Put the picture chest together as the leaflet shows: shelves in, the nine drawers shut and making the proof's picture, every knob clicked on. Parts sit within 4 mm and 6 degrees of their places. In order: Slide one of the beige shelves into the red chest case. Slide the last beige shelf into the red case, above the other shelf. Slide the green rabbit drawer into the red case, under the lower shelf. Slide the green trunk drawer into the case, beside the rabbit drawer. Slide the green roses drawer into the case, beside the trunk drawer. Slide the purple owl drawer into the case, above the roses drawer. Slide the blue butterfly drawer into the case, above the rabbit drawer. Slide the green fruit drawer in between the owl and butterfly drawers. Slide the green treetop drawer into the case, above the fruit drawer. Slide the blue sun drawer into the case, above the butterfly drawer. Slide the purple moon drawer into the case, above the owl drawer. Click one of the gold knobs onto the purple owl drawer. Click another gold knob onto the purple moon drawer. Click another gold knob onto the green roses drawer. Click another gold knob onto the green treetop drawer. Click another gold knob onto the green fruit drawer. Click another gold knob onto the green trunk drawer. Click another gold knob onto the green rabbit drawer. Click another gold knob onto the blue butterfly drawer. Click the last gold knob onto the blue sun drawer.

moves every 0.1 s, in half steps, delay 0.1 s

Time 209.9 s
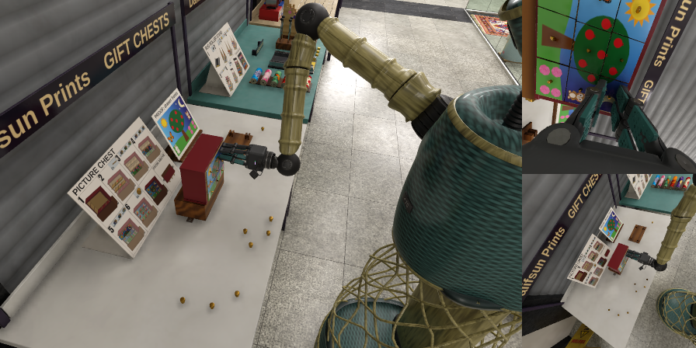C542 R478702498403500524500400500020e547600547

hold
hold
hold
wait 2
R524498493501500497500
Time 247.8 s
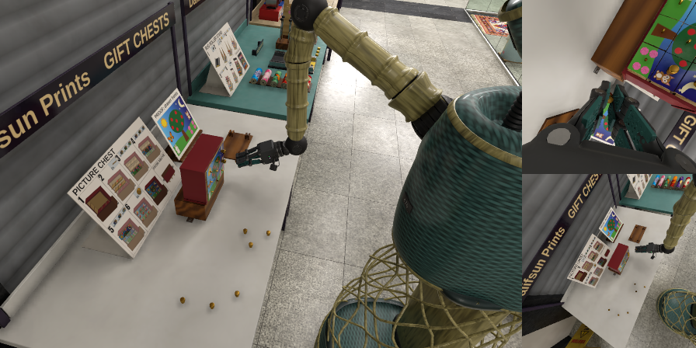C542 R491728518406535500466407485009e541589532

R485492433490518528500
R489492436491520530500e468576495
R490492442493520529500
R493492452495516525500
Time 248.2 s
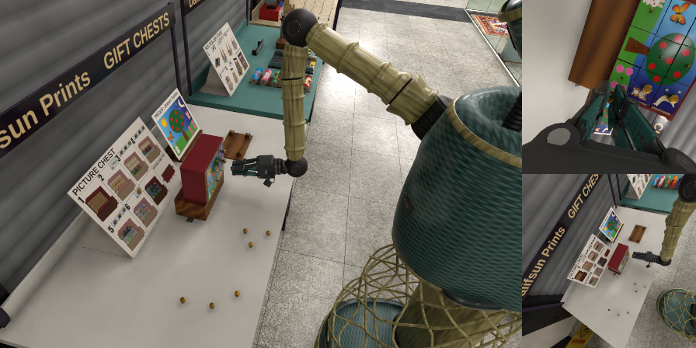C542 R487726504402515513484401496009e535603534

R494492468498512518500
R490496485499508513500
R487498494498504508500
R492500498
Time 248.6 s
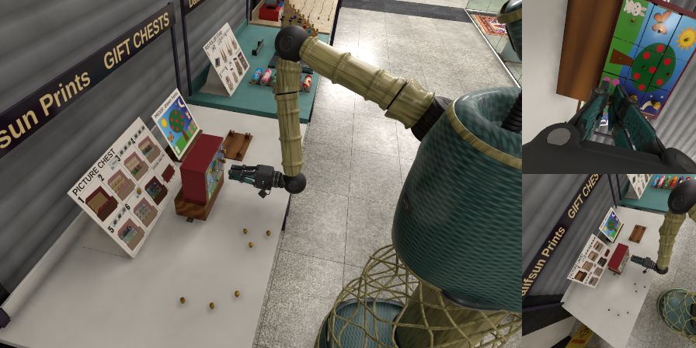C542 R486725497403502523498400500009e531614532

R497500499501500502500
hold
hold
R498498501
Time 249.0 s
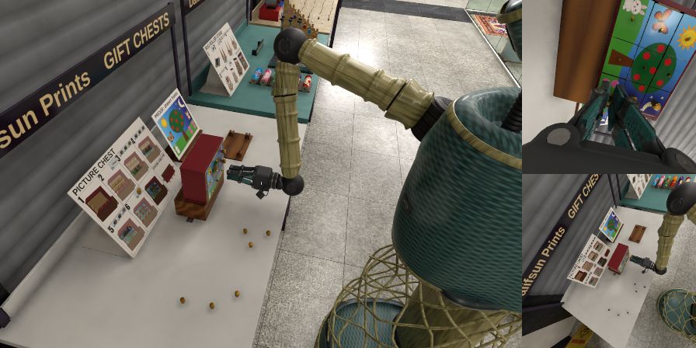C542 R484725497403500523500400500009e530615531

R494498502
R491500501
R491500501
R491500501
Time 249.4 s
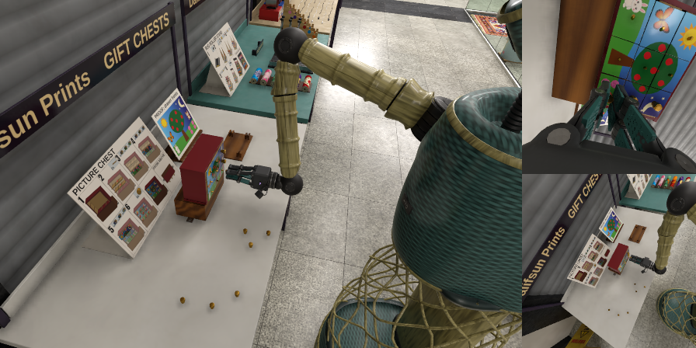C542 R483725497403500523500400500009e530615531

R491498501
R494498502
R496500501
R496500501
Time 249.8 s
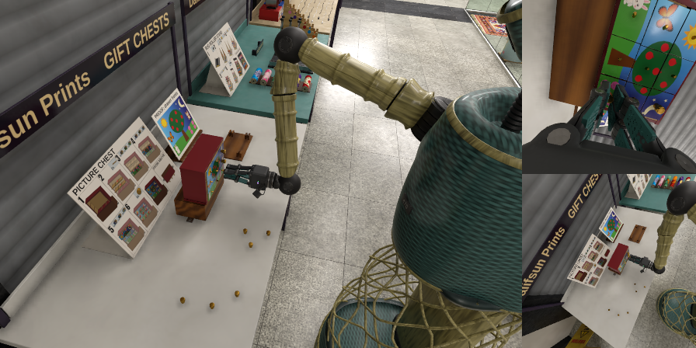C542 R481725498403500523500400500009e531614531

R496500501
R496498501
R496498501
R496500501
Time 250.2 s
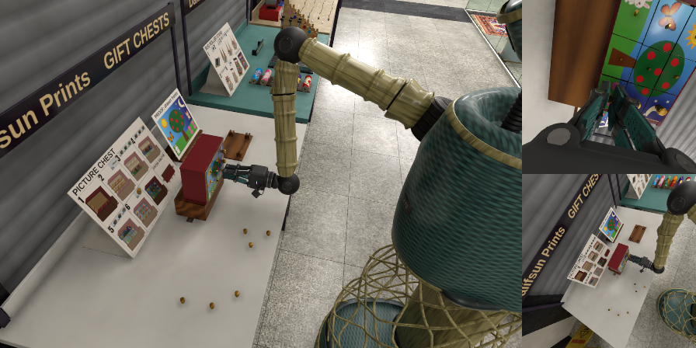C542 R480725498403500523500400500009e531614531

R496500501
R494500499
R493500500
R493500500
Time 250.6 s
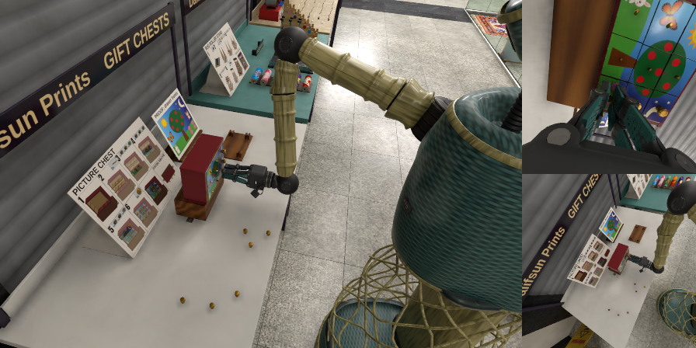C542 R480725498403500523500400500009e531614531

R491500501
R489500502
R488500503
R485500503
hold
R499500498
hold
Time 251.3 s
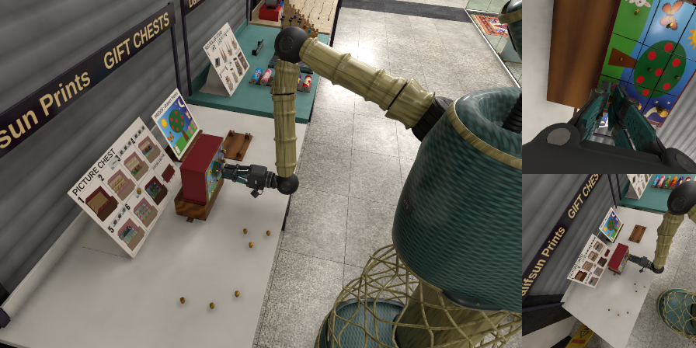C542 R479725498403500524500400500009e531614531

hold
hold
R498500501
hold
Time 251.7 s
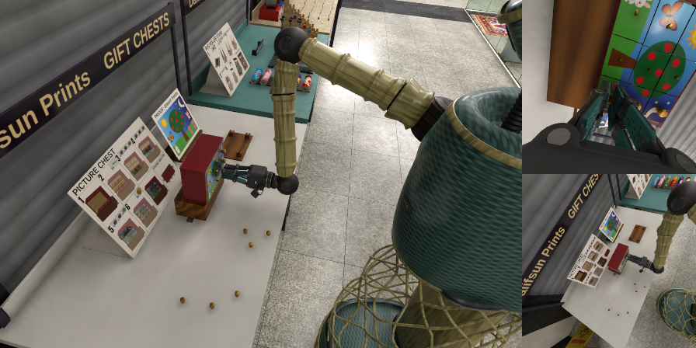C542 R479725498403500523500400500009e531615531

hold
hold
R500498500
R502498499
R504500499
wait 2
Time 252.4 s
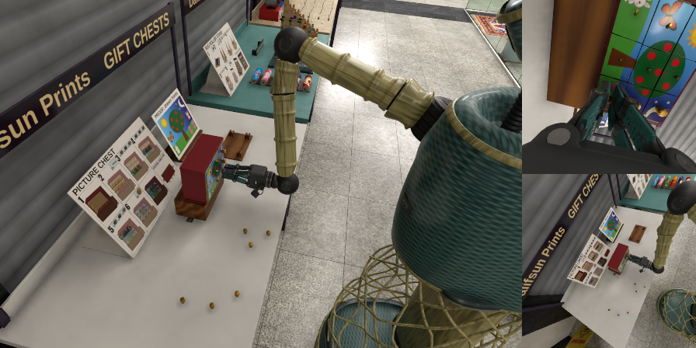C542 R480725498403500523500400500009e531614532

hold
R499500498
R497500499
R496500501
R494498502
R500500500
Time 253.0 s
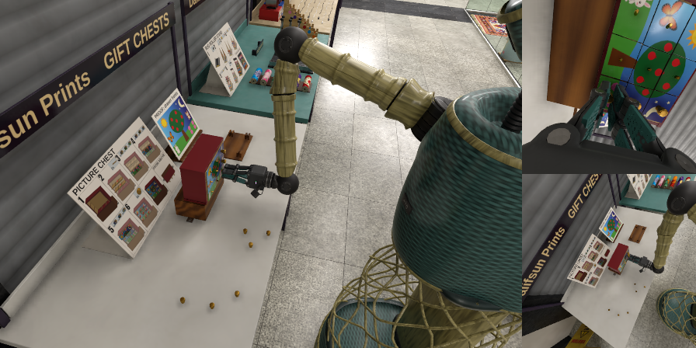C542 R479725498403500523500400500009e531614531

hold
hold
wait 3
R499498498500500500517
hold
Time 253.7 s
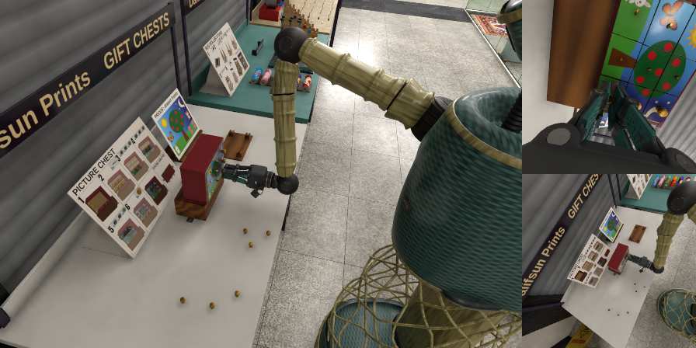C542 R480725498403500523500400500009e531615532

hold
R502500499
hold
hold
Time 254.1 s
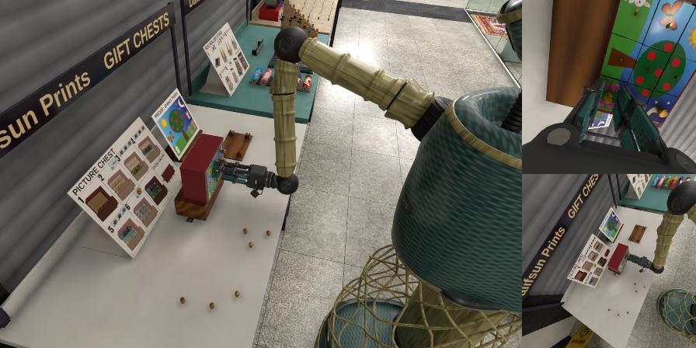C542 R479725498403500523500400500027e531614532

R503500498
R522500493501500497500
R542500487501502494500
R540500481502506484500
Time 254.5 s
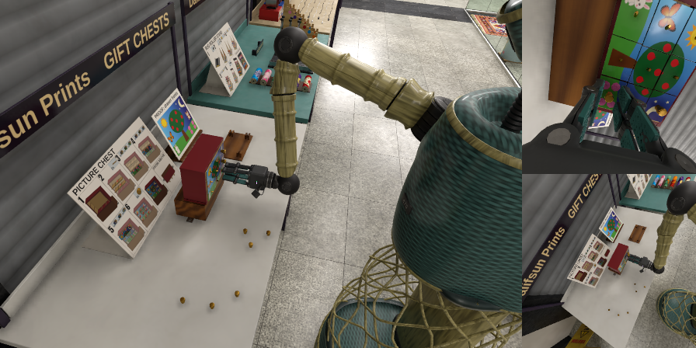C542 R481725497403501523499400500027e531615532

R530504476501510473500
R521504470501512466500
R514504467501514466505
R511504466500514467500
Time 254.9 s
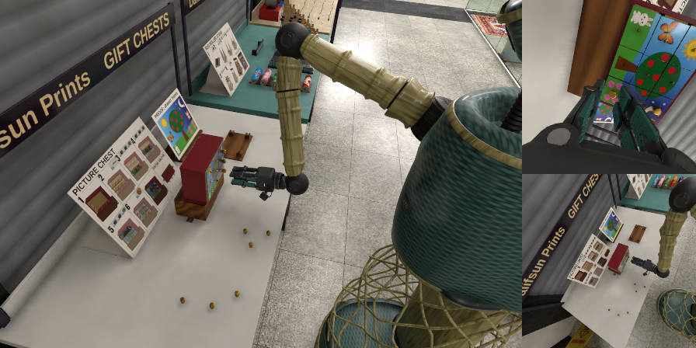C542 R489726492406518530481402499027e532610531

R509504466497512466500
R510506465496512464497
R510504465494512466500
R508504461492512467500
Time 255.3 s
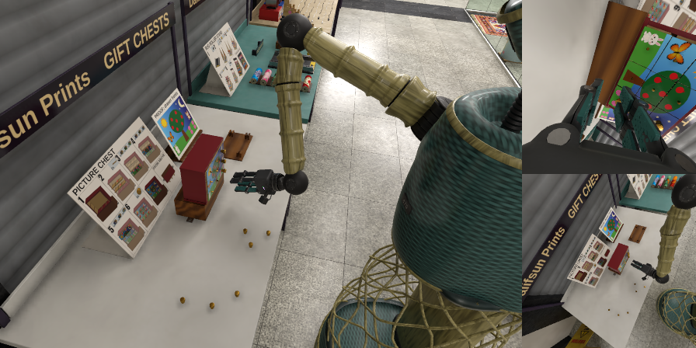C542 R491727485417541538457410504029e532603528

R507506460491510465500
R509508458489508464500
R510508457487508466500
R509508458485506467505
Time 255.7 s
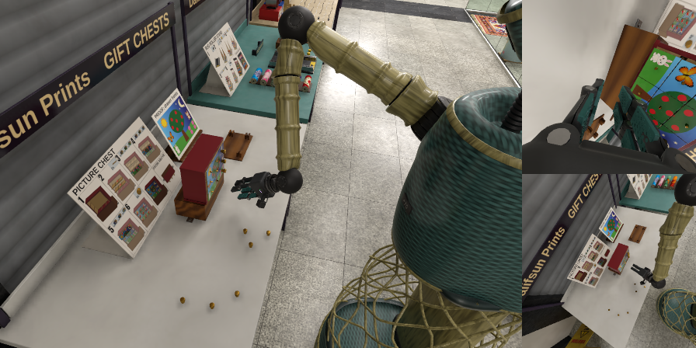C542 R493729478432560541438422512029e533596525

R507508457484504468500
R507508457481502467500
R507508457481500467497
R506510455479498468500
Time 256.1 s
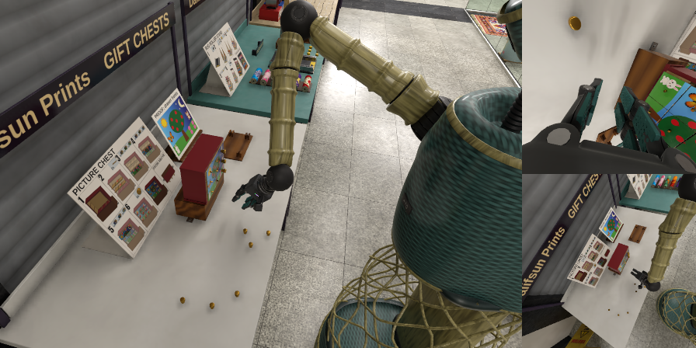C542 R495731467453582534420445523034e534592524

R508512454480498470500
R507512457480496470500
R506514455477494469500
R506516455479492471500
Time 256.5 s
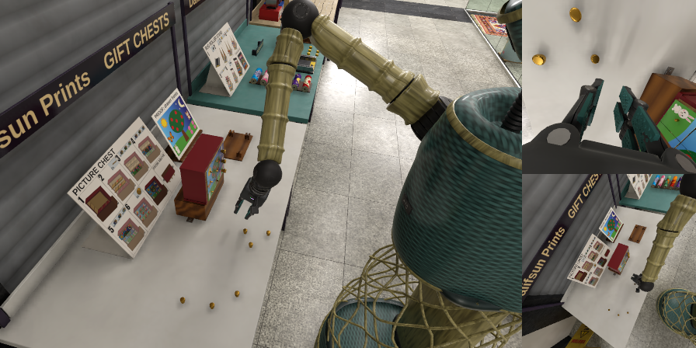C542 R497733457474594520409468528031e534592524

R507516460480490473500
R502516467482492476500
R503516479487494480500
R502514489491494487500
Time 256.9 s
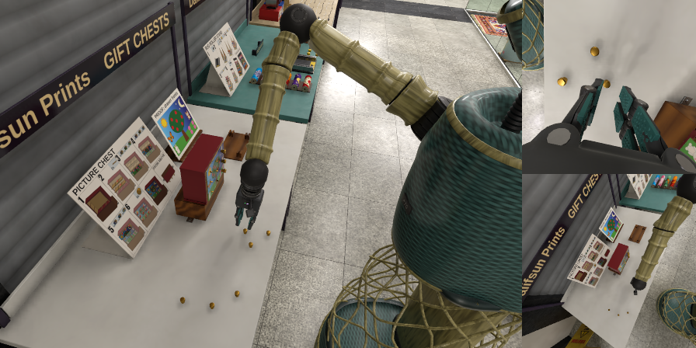C542 R498737447493600505404492526031e533597526

R502514496495496492500
R502510499
hold
hold
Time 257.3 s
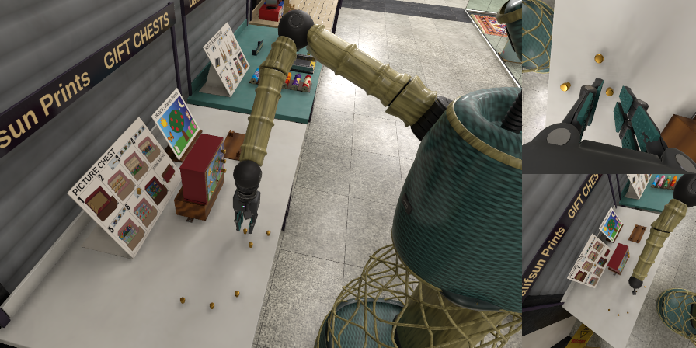C542 R498739446500600500403500523031e533601528

hold
R498508501
R498518501500500500497
R498524501500500500507
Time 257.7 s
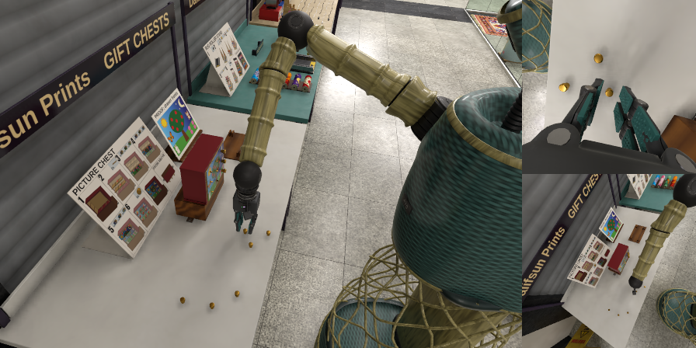C542 R498740446500600500403500523031e532601528

R500522500500500500504
R500516500
R500512500500500500497
R500508500
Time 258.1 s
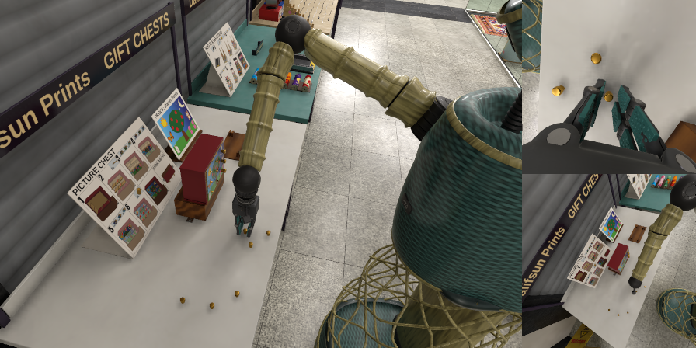C542 R498745446500600500403500523022e531604527

R502504499
hold
hold
R500500500500500500479
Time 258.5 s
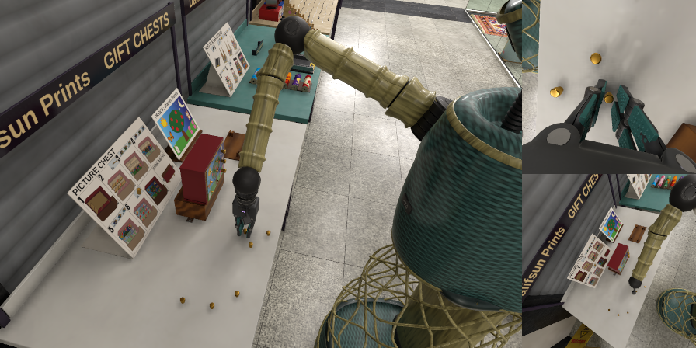C542 R498746446500600500403500523021e530605526

hold
hold
hold
hold
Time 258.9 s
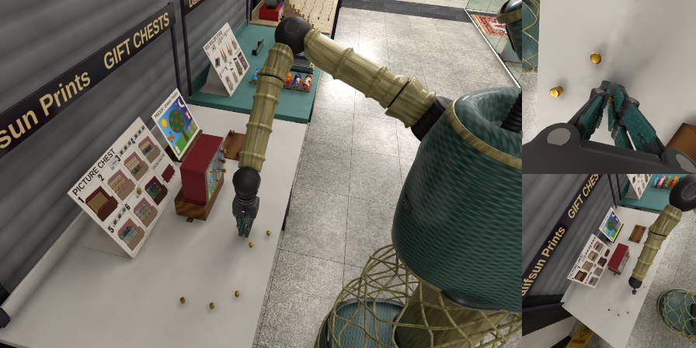C542 R498746446500600500403500523010e530605527

hold
R501482502502502506500
R501464509505504511500
R499454524510504519500
R496452541516506528500
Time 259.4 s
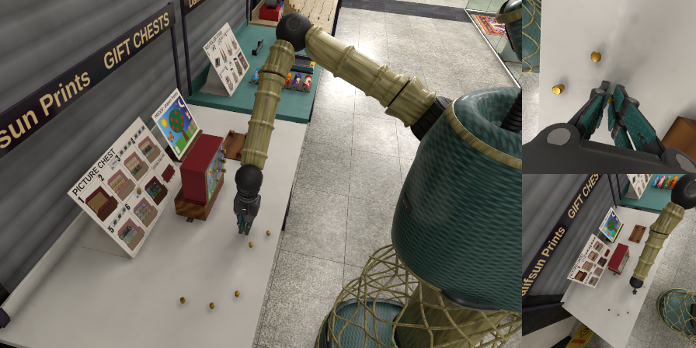C542 R498744447497600501403497524009e532601527

R492454550518506531500
R488456551519506533500e523462509
R484456549519506533500
R482456545520504535500
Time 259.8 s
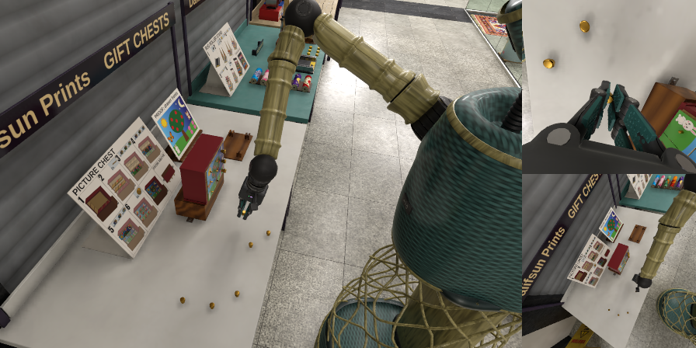C542 R497732457474596514408471527009e537591529

R480458542519502536500
R479460538519502536500
R480462535518500534500
R479466530516498535500
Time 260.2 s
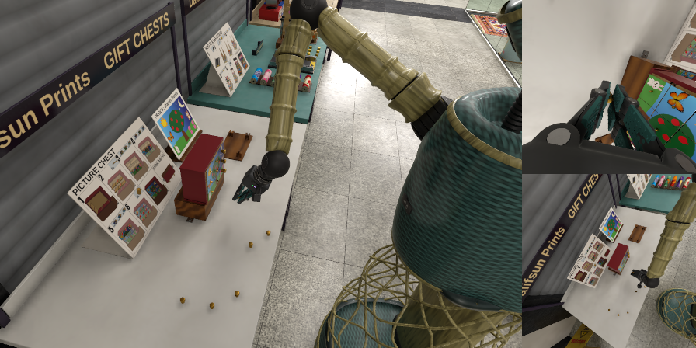C542 R492723467451583527420445523009e541586530

R479466526515496538500
R479468523514496536500
R482470519513494534500
R483470518513494537500
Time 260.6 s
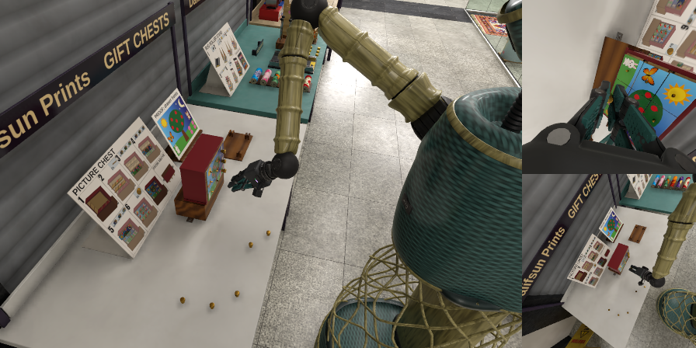C542 R488716473433567533434426515009e541586530

R487470516511492538500
R488472515508492538500
R490474514505492537500
R493474514505490537500
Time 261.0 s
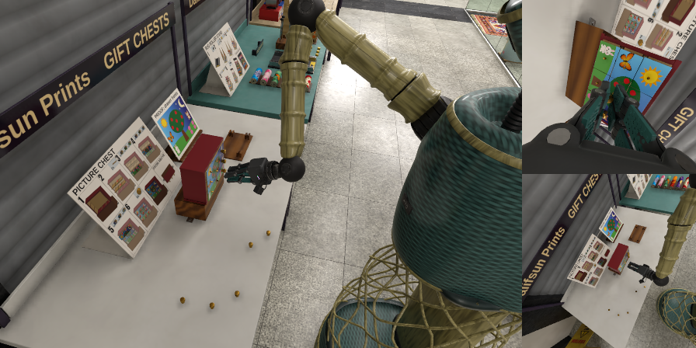C542 R485709477415541532459409505009e539589530

R496476512506490539500
R496478512504492538500
R495482511502492532500
R492488510502494525500
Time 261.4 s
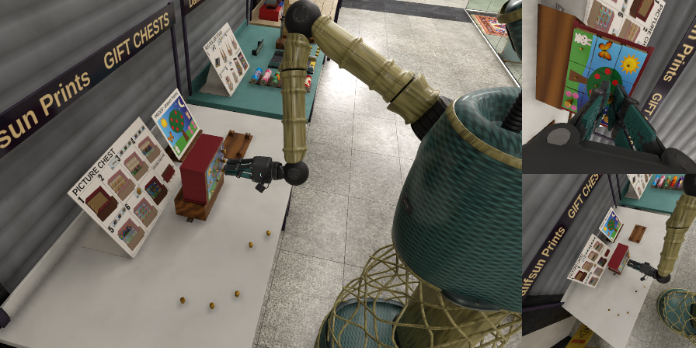C542 R483703480405514527485401501009e537595531

R488492508502496518500
R486498504500498512500
hold
hold
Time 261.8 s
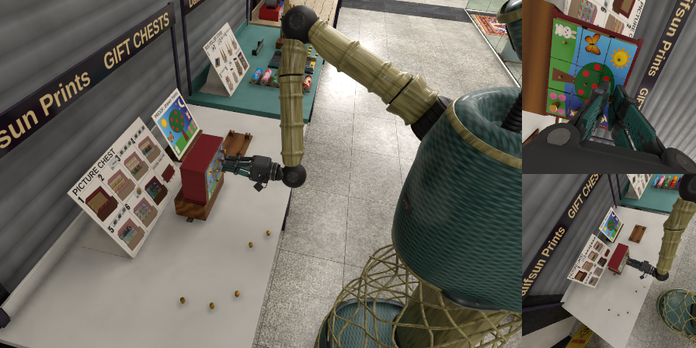C542 R481702482403501524499400500009e535599531

hold
R500498500
R496498501
R491500501
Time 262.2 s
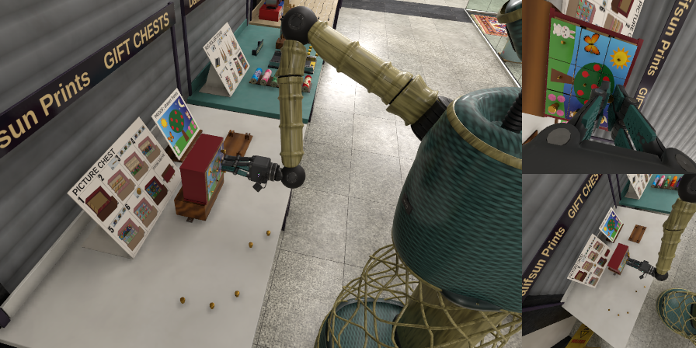C542 R481701482403500524500400500009e535599531

R491500501
R491500501
R491500501
R493498500
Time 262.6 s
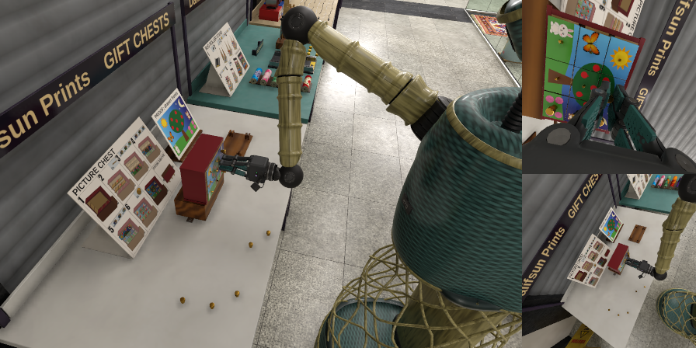C542 R479702482403500524500400500009e535599531

R494498502
R494498502
R496500501
R496500501
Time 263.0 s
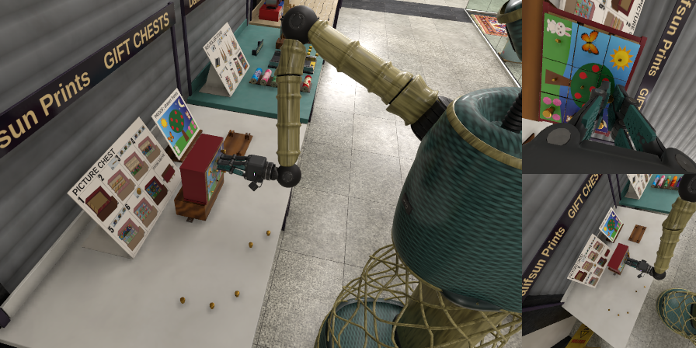C542 R477701483403500524500400500009e536598531

R496500501
R496498501
R497498499
R496500501
